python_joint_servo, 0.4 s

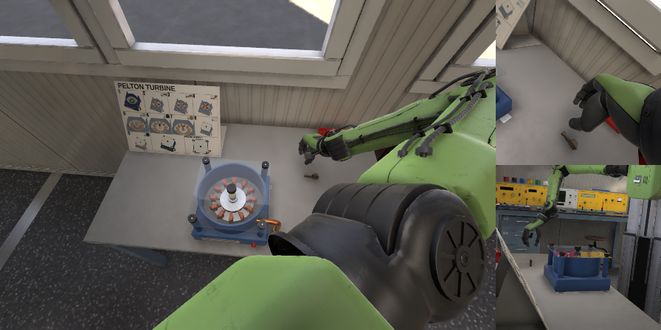R joints -56 89 106 -32 113, 338 -491 134, 1 3 -100, 88 -48 0, 31, tips 15 24 125, 23 70 126, 6 70 126, -10 40 67. Torso joints 787. Base. Head -37 57. Camera 104 -43 789, 43 -33 -84, -61 -80 0
arm.servo_j([-0.975, 1.545, 1.852, -0.553, 1.974])
arm.gripper.move(0.031)
arm.move_thumb(0.015, 0.024, 0.125)
arm.move_index(0.023, 0.070, 0.126)
arm.move_middle(0.006, 0.070, 0.126)
arm.move_ring(-0.010, 0.040, 0.067)
torso.move(0.787)
base.move(0.000, 0.000, 0.000)
head.move(-0.651, 1.001)

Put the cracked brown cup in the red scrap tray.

arm.servo_j([-0.995, 1.470, 1.822, -0.619, 2.090])
arm.move_middle(0.007, 0.070, 0.126)
arm.move_ring(-0.010, 0.040, 0.066)
torso.move(0.786)
